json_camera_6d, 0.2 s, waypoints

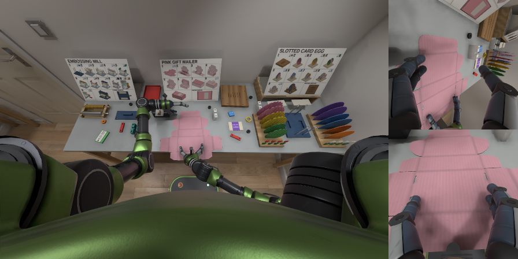R -18 119 862, 0 -46 89, 100 -7 -4, 126, tips 0 -73 145, 12 70 147, -12 71 147. L -93 -136 877, 69 12 71, 71 -30 -64, 102, tips 0 59 146, 12 -60 147, -12 -60 147. Base. Head 0 64. Camera 847, 0 -43 -90
{"right": {"position": [-0.018, 0.119, 0.862], "rotation": [-0.077, -0.885, -0.460, 0.997, -0.068, -0.036], "gripper": 0.126, "thumb": [0.000, -0.073, 0.145], "index": [0.012, 0.070, 0.147], "middle": [-0.012, 0.071, 0.147]}, "left": {"position": [-0.093, -0.136, 0.877], "rotation": [-0.142, -0.946, 0.293, 0.706, -0.304, -0.640], "gripper": 0.102, "thumb": [0.000, 0.059, 0.146], "index": [0.012, -0.060, 0.147], "middle": [-0.012, -0.060, 0.147]}, "base": [0.000, 0.000, 0.000], "head": [-0.001, 1.122]}

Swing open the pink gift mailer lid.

{"right": {"position": [-0.010, 0.136, 0.862], "rotation": [-0.080, -0.894, -0.441, 0.997, -0.067, -0.045], "gripper": 0.126, "thumb": [0.000, -0.073, 0.145], "index": [0.012, 0.071, 0.147], "middle": [-0.012, 0.071, 0.146]}, "left": {"position": [-0.091, -0.132, 0.884], "rotation": [-0.143, -0.946, 0.292, 0.707, -0.304, -0.638], "gripper": 0.106, "thumb": [0.000, 0.061, 0.146], "index": [0.012, -0.061, 0.146], "middle": [-0.012, -0.061, 0.146]}, "base": [0.000, 0.000, 0.000], "head": [0.000, 1.122]}
